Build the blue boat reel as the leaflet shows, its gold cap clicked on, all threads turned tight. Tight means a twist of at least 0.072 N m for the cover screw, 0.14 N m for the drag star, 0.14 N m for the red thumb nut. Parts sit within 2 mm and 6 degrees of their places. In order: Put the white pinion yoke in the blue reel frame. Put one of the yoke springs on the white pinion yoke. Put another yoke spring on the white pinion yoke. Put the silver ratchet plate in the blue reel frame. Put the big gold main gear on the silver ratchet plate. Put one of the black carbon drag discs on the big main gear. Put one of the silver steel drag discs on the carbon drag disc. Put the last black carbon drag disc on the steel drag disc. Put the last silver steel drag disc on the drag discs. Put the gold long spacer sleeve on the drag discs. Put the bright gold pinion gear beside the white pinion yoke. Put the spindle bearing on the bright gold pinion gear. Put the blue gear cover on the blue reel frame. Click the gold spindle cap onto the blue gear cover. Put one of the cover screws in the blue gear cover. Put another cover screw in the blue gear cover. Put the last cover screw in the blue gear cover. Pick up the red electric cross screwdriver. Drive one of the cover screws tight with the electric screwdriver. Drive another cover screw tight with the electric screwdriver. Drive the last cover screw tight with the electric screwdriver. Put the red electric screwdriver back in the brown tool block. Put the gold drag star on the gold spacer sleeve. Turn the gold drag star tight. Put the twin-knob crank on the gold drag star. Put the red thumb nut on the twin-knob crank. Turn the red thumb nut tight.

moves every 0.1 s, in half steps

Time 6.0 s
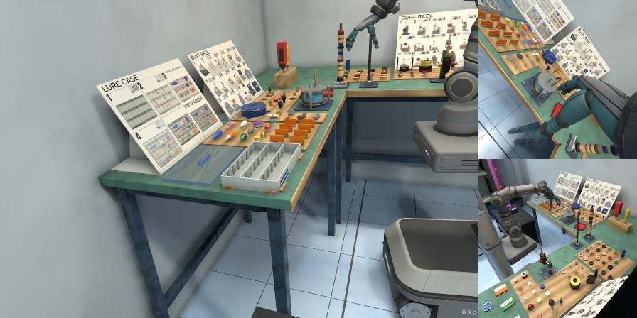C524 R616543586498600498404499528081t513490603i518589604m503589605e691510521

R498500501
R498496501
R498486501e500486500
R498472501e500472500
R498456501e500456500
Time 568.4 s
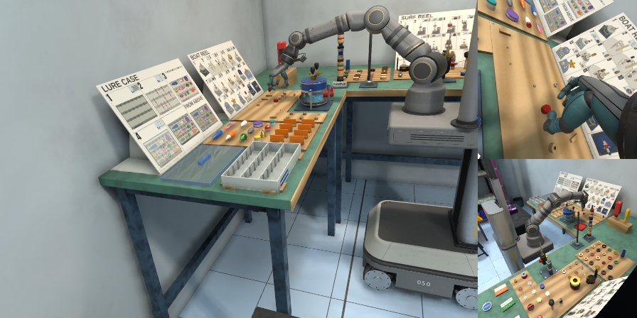C524 R535584618501600498403501477017t514519590i514560591m505537562e634524598

R471548510496446505500
hold
hold
hold
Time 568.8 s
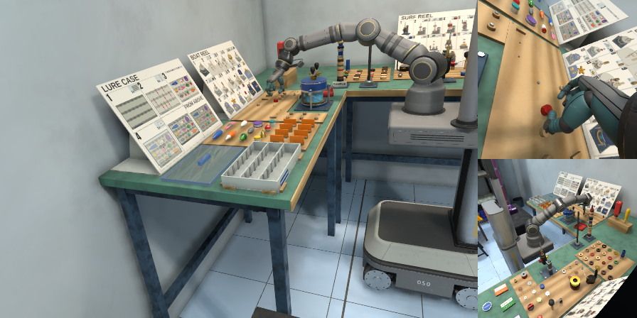C524 R533589618500600497408499460017t514519590i514560591m505537562e629535603

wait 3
Rt500498503i499503505
Rt500491511i498512512
Rt501479514i498523513
Rt501475510i500522508
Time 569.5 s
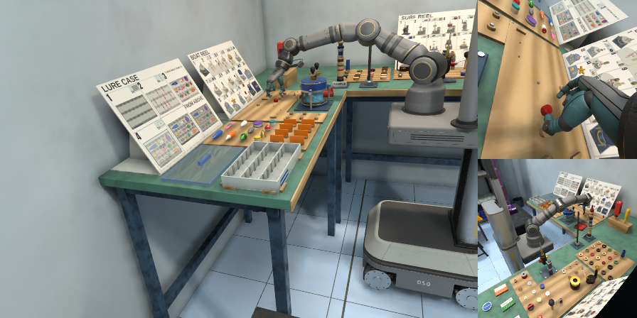C524 R533589618500600497408499460031t514511600i512572603m505537562e629535603

Rt500480503i501517501
Rt498490499
Rt498495499
hold
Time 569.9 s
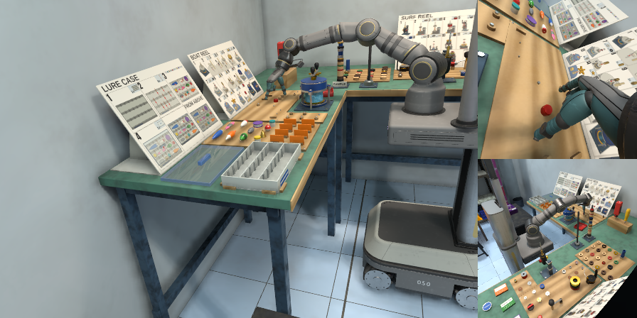C524 R533589618500600497408499460060t513490603i513589604m505537562e629535603

Rt500506501i500498501
R501502502t500511501i500492501
R499504503t500513501i500489501
R499506503t500512500i500489501
R499508503t500511500i500488500
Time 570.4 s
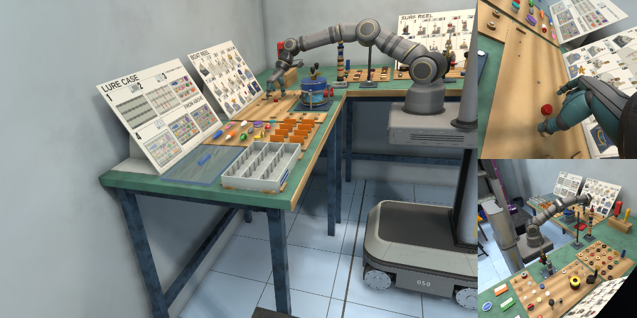C524 R533589619500600497408499460042t513503605i513578605m505537562e629535603

R498508501t500512500i500488500
R501510502t500506500i500489500
R499510503t500504500i500495500
R501510502t500502500i500495500
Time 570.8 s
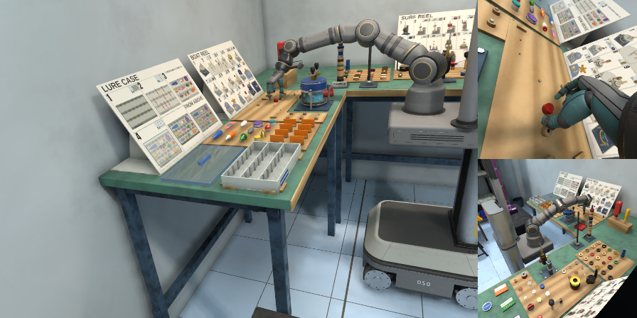C524 R533591619500600497408499460026t513512605i513566605m505537562e628536604

R501508502
R500508500t500503500
R500506500t500503499i500496499
R500506500t500502500i500499500
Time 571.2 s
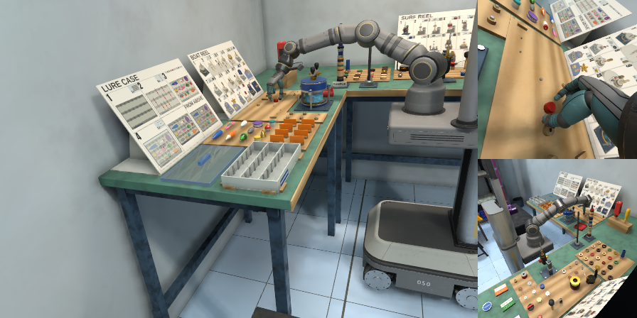C524 R533592619500600497408499460022t513515605i513562605m505537562e628536604

R500506500
hold
R501504502i500501500
hold
